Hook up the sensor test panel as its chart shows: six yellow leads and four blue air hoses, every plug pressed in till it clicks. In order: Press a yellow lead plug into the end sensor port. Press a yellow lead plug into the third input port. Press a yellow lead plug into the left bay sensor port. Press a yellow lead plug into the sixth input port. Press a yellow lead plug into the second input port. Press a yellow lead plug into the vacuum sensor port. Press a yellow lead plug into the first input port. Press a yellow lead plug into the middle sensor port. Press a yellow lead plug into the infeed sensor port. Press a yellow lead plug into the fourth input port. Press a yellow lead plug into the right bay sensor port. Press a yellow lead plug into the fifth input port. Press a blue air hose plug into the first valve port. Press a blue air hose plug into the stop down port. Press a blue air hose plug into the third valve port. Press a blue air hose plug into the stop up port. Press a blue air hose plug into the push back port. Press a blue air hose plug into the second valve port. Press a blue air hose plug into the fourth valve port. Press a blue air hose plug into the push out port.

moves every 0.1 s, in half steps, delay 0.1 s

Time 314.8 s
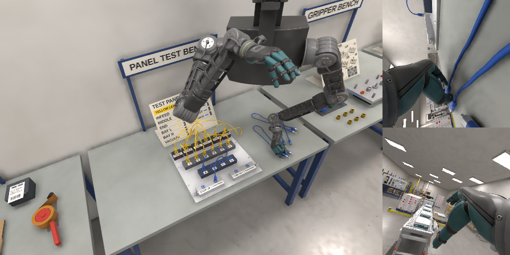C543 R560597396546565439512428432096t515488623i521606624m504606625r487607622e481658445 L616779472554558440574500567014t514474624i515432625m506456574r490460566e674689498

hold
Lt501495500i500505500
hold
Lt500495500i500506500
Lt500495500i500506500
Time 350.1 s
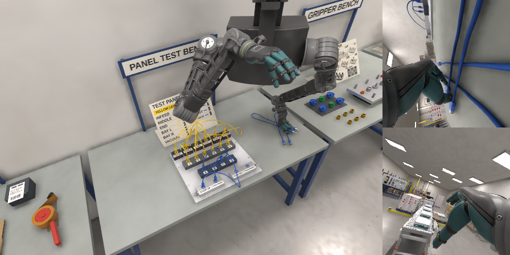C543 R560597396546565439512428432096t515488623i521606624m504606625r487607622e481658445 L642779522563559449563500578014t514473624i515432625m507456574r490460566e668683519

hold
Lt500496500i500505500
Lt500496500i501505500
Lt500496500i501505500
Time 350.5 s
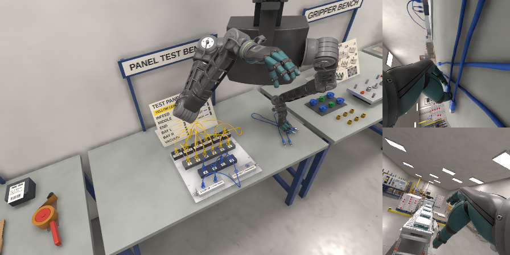C543 R560597396546565439512428432096t515488623i521606624m504606625r487607622e481658445 L642779522563559449563500578007t515469624i515437625m507456574r490460566e668683519

Lt500496500i501505500
Lt500499500i500502500
Lt501493498i501508497m500500499r500499499
Lt501487496i502514495m500500497r500500497
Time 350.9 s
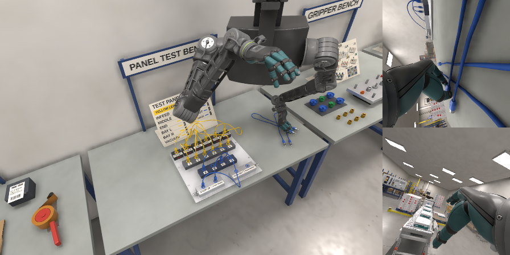C543 R560597396546565439512428432096t515488623i521606624m504606625r487607622e481658445 L642779522563559449563500578004t515467625i516441626m507456574r490460565e668683519

Lt501488496i502511496
Lt501493498i501506498m500500497r500500497
Lt501494498m500500497r500500497
Lm500500497r500500497
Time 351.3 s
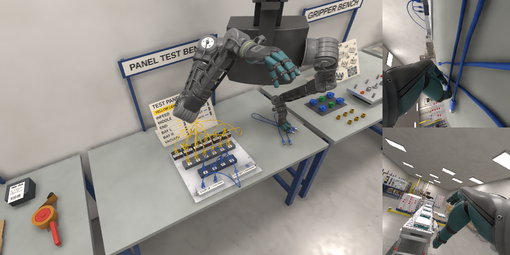C543 R560597396546565439512428432096t515488623i521606624m504606625r487607622e481658445 L642779522563559449563500578003t515466624i516441625m507456570r490460562e668683519

Lm500500497r500500497
hold
Lm500500497r500499498
hold
hold
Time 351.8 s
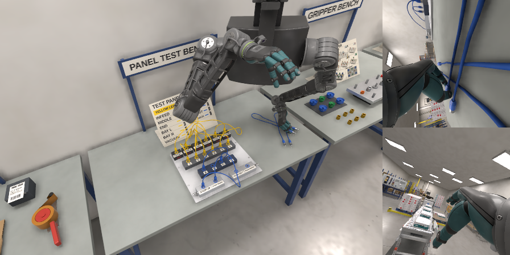C543 R560597396546565439512428432096t515488623i521606624m504606625r487607622e481658445 L642779522563559449563500578003t515467624i516441625m507456567r490460558e668683519

Lm500499498r500499499
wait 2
L498478499t502490497i502510497r500499499
L495452496502500501500t502488496i502511496
L486432485506496508500i502512496m500500499e558476476
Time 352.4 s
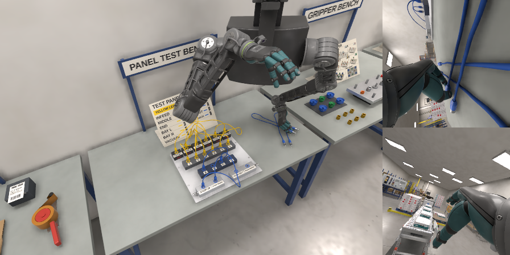C543 R560597396546565439512428432096t515488623i521606624m504606625r487607622e481658445 L642777522563559449563500578003t515466624i516441625m507455564r490458557e670682519

L472420471511494515500t501487496i501514495
L459418456514490520500
L449422452517488526500t502484495i502516494
L443432447518488529500t503481493i504519492
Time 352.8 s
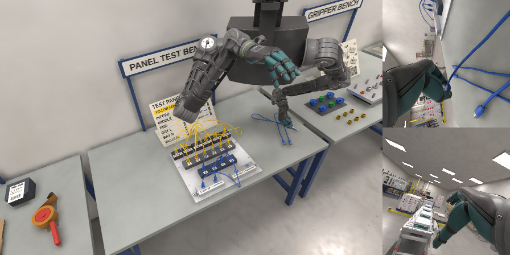C543 R560597396546565439511428432096t515488623i521606624m504606625r487607622e481658445 L635759516558571460558499582003t515466624i516442625m507455563r490457556e686674511

L441438446518488529500t503478492i504521491
L441450443516488530500t504476491i504524489
L440460445518488531500t504479492i500522490
L442468444516486533500t506482493i501520491
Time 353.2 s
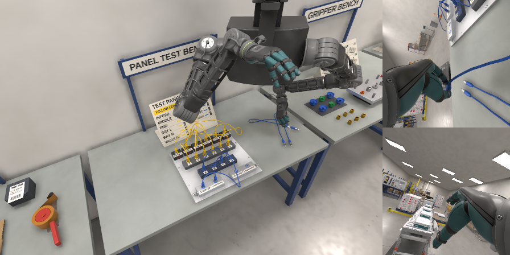C543 R560597396546565439511428432096t515488623i521606624m504606625r487607622e481658445 L623749506546585473551500586001t513464623i519442625m507455563r490457556e691671506

L445474444515486532500t505489497i501512496r500499499
L448484444515488532500i498513495e507504464
L446494443514488533500t505490497
L447498446514488533500i500512495
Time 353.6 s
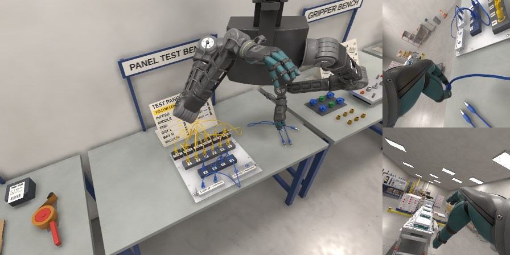C543 R560597396546565439511428432096t515488623i521606624m504606625r487607622e481658445 L610743494526596488542500591002t515465624i518441625m507455563r490456555e693671499

L447500448514486533500
L445500447512486535500
L444500446511488536500
L444500446509488535500
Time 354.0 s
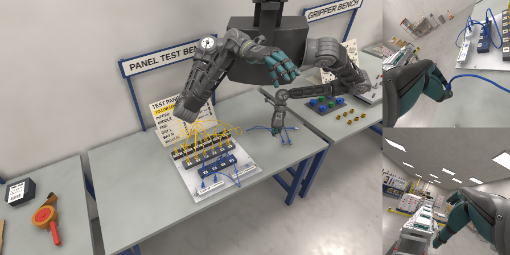C543 R560597396546565439511428432096t515488623i521606624m504606625r487607622e481658445 L596744482499600500532500595003t517466624i516442625m507455563r490456555e693674492

L444500446511486533500t501485495i502514495
L441500446509486535500t501487496i502512496e488518474
L441500446508488536500t501488496
L441502443507488535500
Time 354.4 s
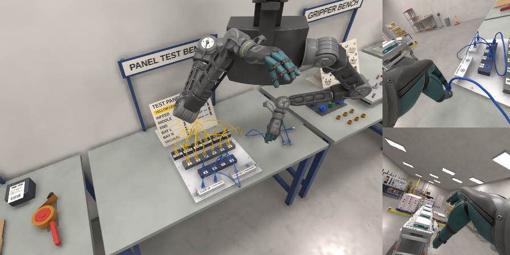C543 R560597396546565439511428432096t515488623i521606624m504606625r487607622e481658445 L584743472476597506523500597003t517466624i516442625m507455563r490456555e691677488

L438506440507486535500t501485495i502515495
L432516438507486535500t502482494i503517494
L432528438505488534500t502480492i503520492
L441546449502490528500t503477491i504522490e456538493
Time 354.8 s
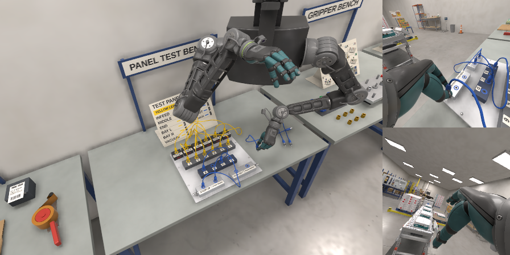C543 R560597396546565439511428432096t515488623i521606624m504606625r487607622e481658445 L569745459451587507514500599002t516466624i516442625m507455563r490456555e685683486

L458560463501492520500t503475489i505525488
L474562478501496511500t503474489i505526488
L486552488
L495534493
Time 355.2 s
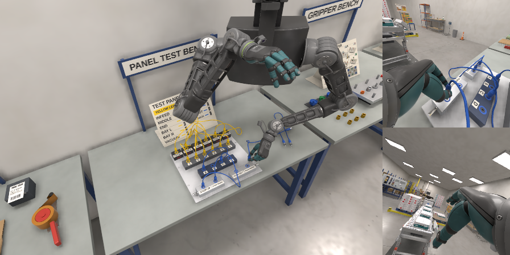C543 R560597396546565439512428432096t515488623i521606624m504606625r487607622e481658445 L559756450438578505508500600002t516465624i516442625m507455563r490456555e676690485

L500516497t504477491i504523490
Lt503485495i502515494
Lt502489497i502512496
hold
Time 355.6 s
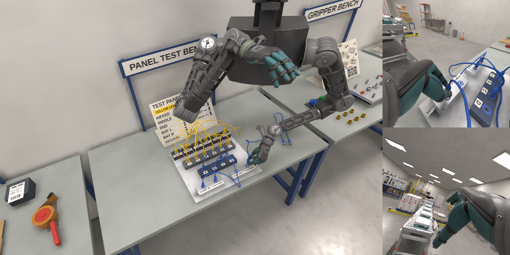C543 R560597396546565439512428432096t515488623i521606624m504606625r487607622e481658445 L558761449438578505508500600002t515465624i516442625m507455563r490456555e674691486

Lt502488496
hold
L499500502t502486495i502514495
L497500500t502485495
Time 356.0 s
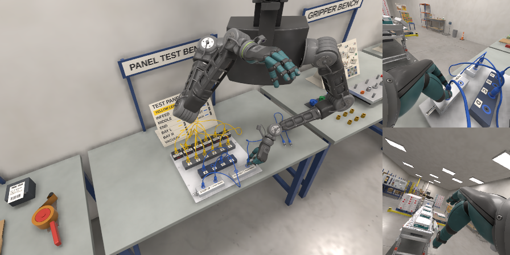C543 R560597396546565439512428432096t515488623i521606624m504606625r487607622e481658445 L558761449438578505508500600003t515466624i516442625m507455563r490456555e674691486

L496500502
L499504502
L500508500
L500512500
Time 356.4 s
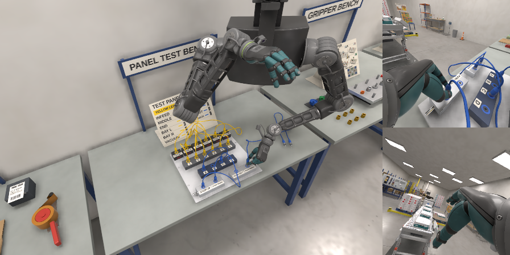C543 R560597396546565439512428432096t515488623i521606624m504606625r487607622e481658445 L557761450438578505508500600002t515466624i516442625m507455563r490456555e673691486

L500512500
hold
Lt502483494i503517493
Lt503479492i504521491
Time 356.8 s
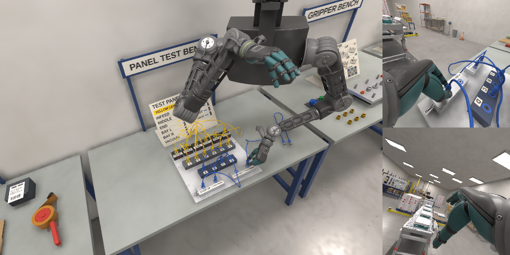C543 R560597396546565439512428432096t515488623i521606624m504606625r487607622e481658445 L557763450438578505508500600002t516466624i516442625m507455563r490456555e673692487

Lt503476490i505524489
Lt504470486i506529485
L501504498501500498500t504466483i506532482
hold
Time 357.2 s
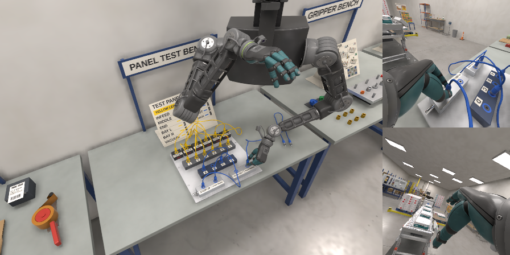C543 R560597396546565439512428432096t515488623i521606624m504606625r487607622e481658445 L557763450438578505508500600002t516465624i516442625m507455563r490456555e673692487

L503506503499500502500
L505508504496500502500t504467484i507533482
L505510504493500499500
L505514504492500501500
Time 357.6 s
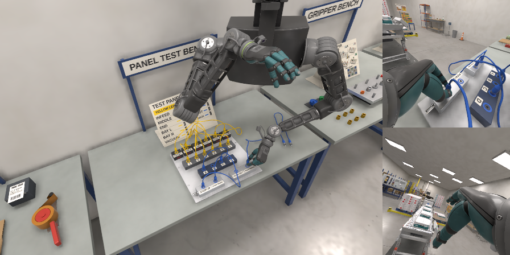C543 R560597396546565439512428432096t515488623i521606624m504606625r487607622e481658445 L558763450437578504508501600001t516465624i516442625m507455563r490456555e673692487

L508520507490500499500
L511524509490500499500
L508526509
L508526509498500499500
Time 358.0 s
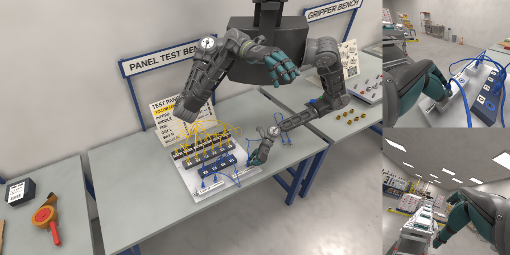C543 R560597396546565439512428432096t515488623i521606624m504606625r487607622e481658445 L558765450436577498508509599001t518464624i516442625m507455563r490456555e672692491

L509526508
L505520507504498495500
L499510502511498496500
L496502499514500496500
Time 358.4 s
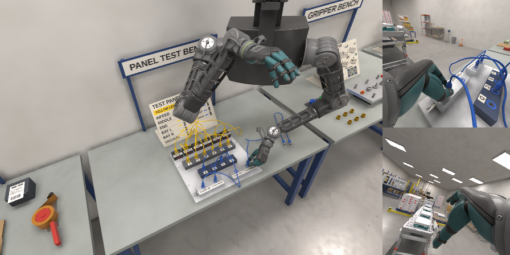C543 R560597396546565439512428432096t515488623i521606624m504606625r487607622e481658445 L559766450436577498508509599000t521463623i516441625m507455563r490456555e671692492

hold
L499504502504500498500
hold
hold
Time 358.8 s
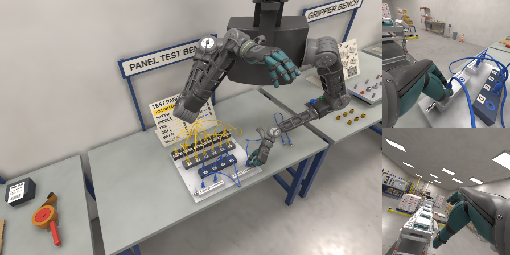C543 R560597396546565439512428432096t515488623i521606624m504606625r487607622e481658445 L558766450437578503508503600001t520464623i516442625m507455563r490456555e672692490

L500500500500500500500
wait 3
Lt501476490i505524489
L497504500t500493498i501507498
L496504502t500501500i500499500
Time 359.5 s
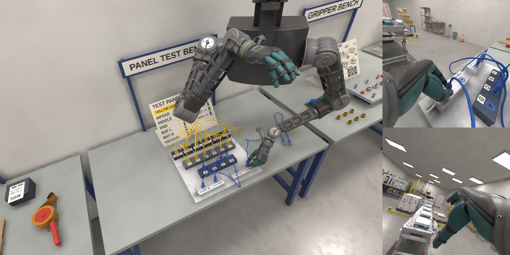C543 R560597396546565439512428432096t515488623i521606624m504606625r487607622e481658445 L558766450437578503508503600001t520464624i516441625m507455563r490456555e672692490

L496504502t500503500i500497500
Lt499505500i499495500m500500501r500500501
Lt497509500i499492499m500499504r500502505
L500500500501500498500t496507501m500501506r500503506
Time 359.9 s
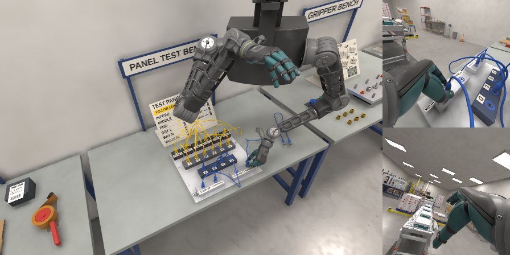C543 R560597396546565439512428432096t515488623i521606624m504606625r487607622e481658445 L558766450437578503508503600010t519470624i515435625m507455564r490457557e671692490

Lt497503500i500497500m500503506r500503507
L504496498m499501506r500501505
L517478499t499500500m499500505r500500504
L531458501i500501500
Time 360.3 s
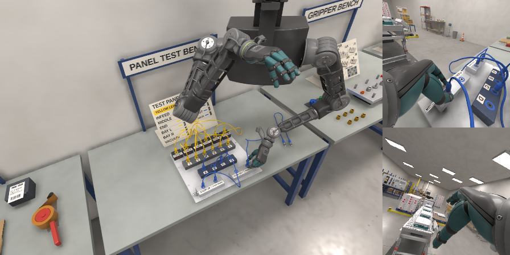C543 R560597396546565439512428432096t515488623i521606624m504606625r487607622e481658445 L559764450438578503508502600014t516474624i515432625m506457572r490460564e673691489

L544442504m500500502
L550430509500496497500r500500501e561456494
L551420521500494494500m500500501e558452500
L549420538501492493500e552450513
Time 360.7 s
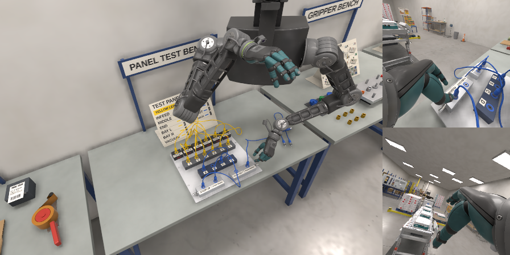C543 R560597396546565439511428432096t515488623i521606624m504606625r487607622e481658445 L570749452439580502506502600015t516474624i515432625m506457574r490459566e685682489

L553436554499490489500e546450527
L560458568500490484500e539450531
L567482575500488482500e532454536
L570500577500488479500e524458537
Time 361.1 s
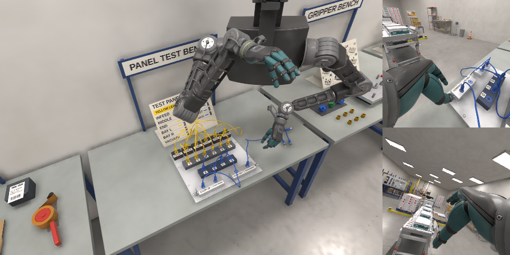C543 R560597396546565439512428432096t515488623i521606624m504606625r487607622e481658445 L581740463447585498500502600015t516474624i515432625m506457574r490459566e692674493

L569512576501488474500e514468539
L566518573502488470500e504476541
L560520571503486466500e496486544
L554518569505488464500
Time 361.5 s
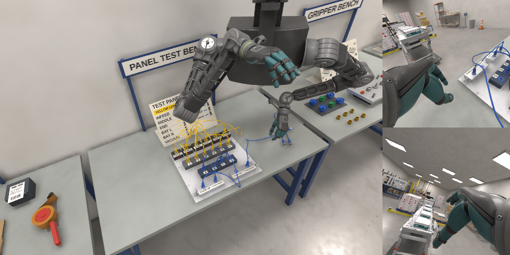C543 R560597396546565439512428432096t515488623i521606624m504606625r487607622e481658445 L596742479465594495490502600015t515474624i515432625m506457574r490459566e696666501

L550516565506490466500
L548516561506490466500
L545516558507490464500
L542518555507490464500e477512530
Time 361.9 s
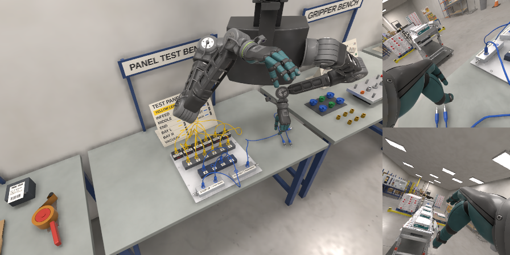C543 R560597396546565439512428432096t515488623i521606624m504606625r487607622e481658445 L608746493490599497483501598015t515474624i515432625m506457574r490459566e694664510

L542516552507490464500e477518517
L543516548507492464500e477514523
L542518550509492465500e475508531
L542520550509492465500
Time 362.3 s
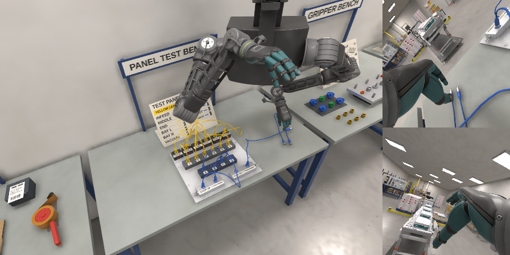C543 R560597396546565439512428432096t515488623i521606624m504606625r487607622e481658445 L619750505517599503476501597015t515474624i515432625m506457574r490459566e689667516

L543524545510492464500
L543530545512492465500
L540534545512494465500
L540540545512494465500e457512534
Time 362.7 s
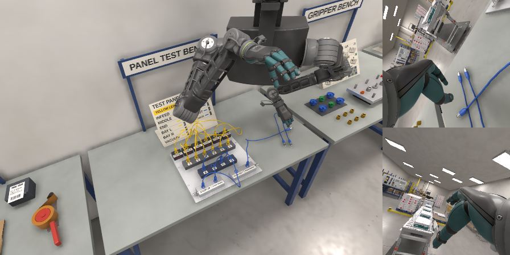C543 R560597396546565439512428432096t515488623i521606624m504606625r487607622e481658445 L629755515541591512471500596015t515474624i515432625m506457574r490459566e683668523

L538546544510492467500e453514533
L537550543511494470500
L531550535508496478500
L524544524506498487500
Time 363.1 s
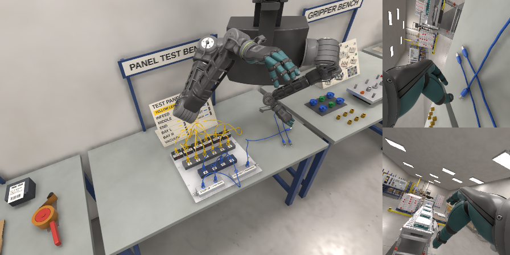C543 R560597396546565439512428432096t515488623i521606624m504606625r487607622e481658445 L638765525560577521467500594015t515474624i515432625m506457574r490459566e674671529

L514528512502498494500
L505512504
L500504500
hold
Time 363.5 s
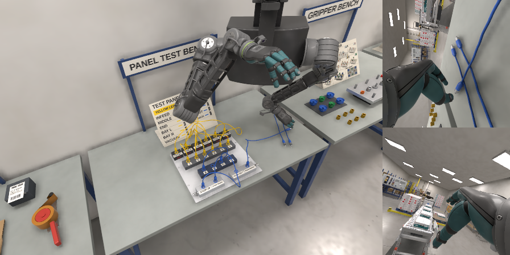C543 R560597396546565439512428432096t515488623i521606624m504606625r487607622e481658445 L640770528563574523466500594015t515474624i515432625m506457574r490459566e670674530

hold
L500502500
L500520497500502500500
L498540496
L495542496500502500500
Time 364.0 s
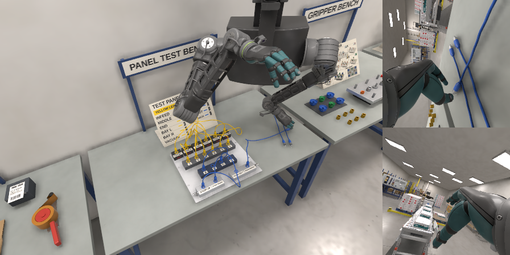C543 R560597396546565439511428432096t515488623i521606624m504606625r487607622e481658445 L640773527563574522467500594015t515474624i515432625m506457574r490459566e669675530

L497532497
L498518499
hold
hold
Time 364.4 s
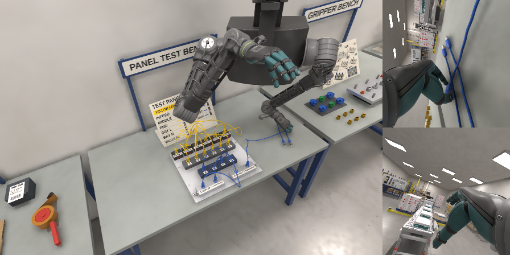C543 R560597396546565439512428432096t515488623i521606624m504606625r487607622e481658445 L640779527563574522467500594015t514474624i515432625m506457574r490459566e665678529

L502498501t501495500i500505500
L502496501
Li500505500
Lt500496500i501505500
Lt500496500i501505500
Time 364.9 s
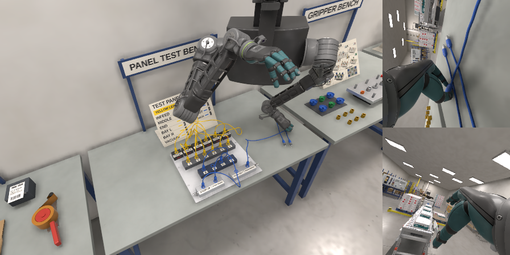C543 R560597396546565439512428432096t515488623i521606624m504606625r487607622e481658445 L640778527563574522467500594006t515469624i515438625m506457574r490459566e665678529

Lt500496500i501505500
Lt500498500i500501500
Lt500495498i500506498m500500499r500500499
Lt501488496i502512495m500500497r500500497
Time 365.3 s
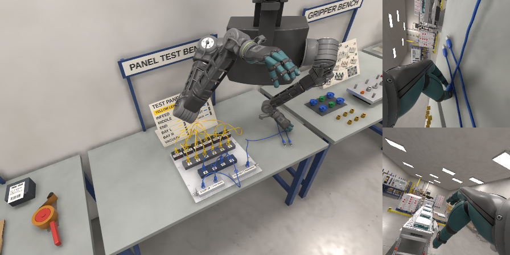C543 R560597396546565439512428432096t515488623i521606624m504606625r487607622e481658445 L640778527563574522467500594004t515467625i516440626m506457574r490459566e665678529

Lt502483494i503517493
Lm500500497r500500497
Lm500500497r500500497
Lm500500497
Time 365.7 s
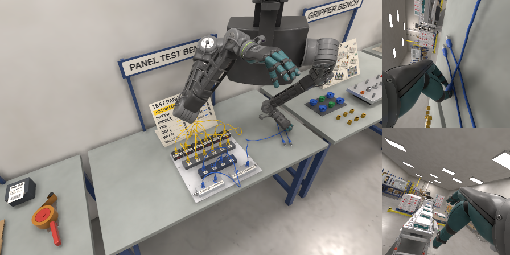C543 R560597396546565439512428432096t515488623i521606624m504606625r487607622e481658445 L640778527563574522467500594002t515466624i516442625m506456571r490459562e665678529

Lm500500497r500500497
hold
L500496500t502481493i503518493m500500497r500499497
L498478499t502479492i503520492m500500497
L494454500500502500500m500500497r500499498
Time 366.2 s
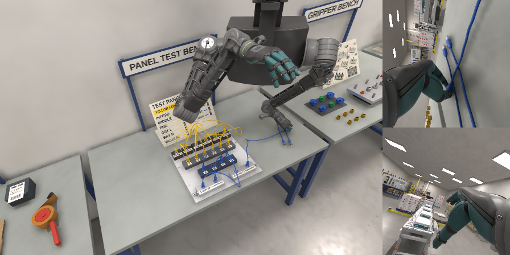C543 R560597396546565439512428432096t515488623i521606624m504606625r487607622e481658445 L640778527563574522467500594002t515466624i517442625m506456567r490459559e665678529

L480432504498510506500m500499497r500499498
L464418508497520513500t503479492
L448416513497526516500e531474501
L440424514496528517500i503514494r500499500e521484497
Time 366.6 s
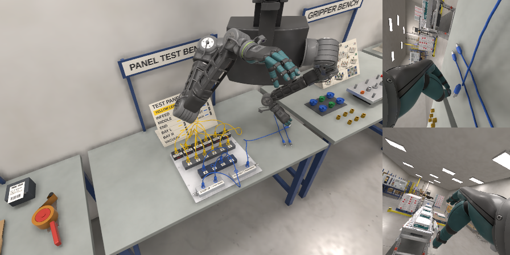C543 R560597396546565439512428432096t515488623i521606624m504606625r487607622e481658445 L635764527561578517474500597000t515459622i517449623m506455563r490458556e671672531

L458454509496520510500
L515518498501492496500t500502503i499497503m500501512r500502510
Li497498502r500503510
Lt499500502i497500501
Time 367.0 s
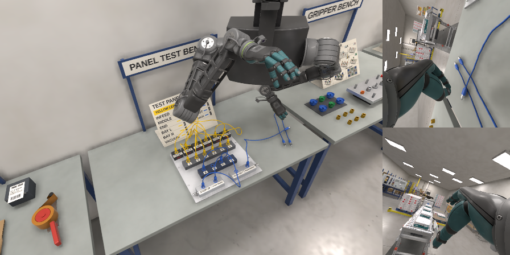C543 R560597396546565439512428432096t515488623i521606624m504606625r487607622e481658445 L629757529558581510483499599000t516459623i519448624m506456566r490458558e674670530

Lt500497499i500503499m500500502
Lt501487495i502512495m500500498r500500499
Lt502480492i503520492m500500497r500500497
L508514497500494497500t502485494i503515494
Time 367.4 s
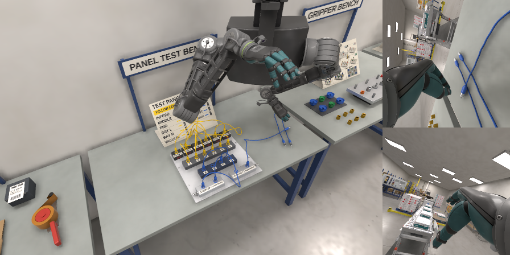C543 R560597396546565439512428432096t515488623i521606624m504606625r487607622e481658445 L631758528558580512481499598000t515459624i517449625m506456573r490460565e673670530

L519534493502484494500t501498498i500501498m500501500r499500500
L528548490502476491500t500512501i495485501m500500502r500500502
L532554491501470490500t500515501i496483501r500500503
L527556494502474491500i497487500
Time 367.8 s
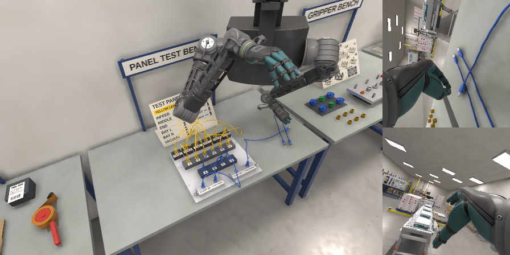C543 R560597396546565439512428432096t515488623i521606624m504606625r487607622e481658445 L635764527560578519471499596000t515460623i518446625m506457573r490460564e671672531

L517556496502484494500t500507500m500500501
L507548498501492498500
L501534498
L500518500
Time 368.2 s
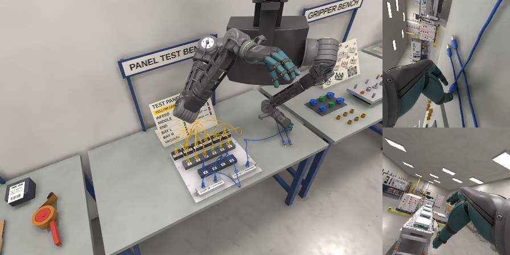C543 R560597396546565439512428432096t515488623i521606624m504606625r487607622e481658445 L639776527560575528458500591014t515473624i515433625m506456574r490460566e665677530

L500508500
hold
hold
Lt501495500i500503500
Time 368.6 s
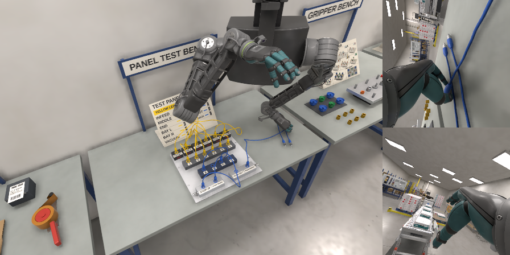C543 R560597396546565439512428432096t515488623i521606624m504606625r487607622e481658445 L639778527560575528458500591014t515473624i515433625m506456574r490460566e664678530

Lt500495500
Li500503500
Lt500496500i500504500
L499502502t500496500
